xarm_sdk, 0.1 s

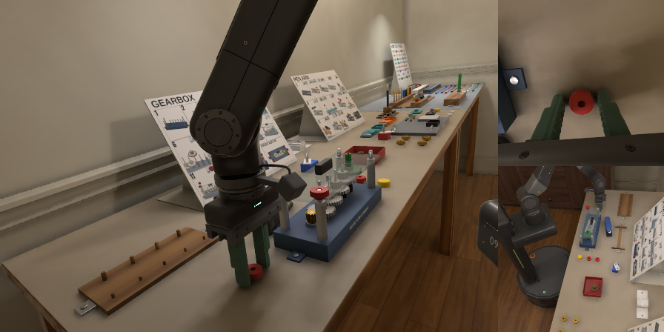R 510 -55 16, 0 0 -100, 54 84 0, 38. Base. Camera 437 336 287, 14 -95 -28, -99 -11 -12
arm.set_servo_cartesian([509.6, -54.8, 16.1, -179.8, 0.1, 147.6])
arm.set_gripper_position(293)
base.move(0.0, 0.0, 0.0)

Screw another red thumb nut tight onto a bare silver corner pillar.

arm.set_servo_cartesian([509.8, -54.8, 15.2, -179.8, 0.1, 147.6])
arm.set_gripper_position(123)
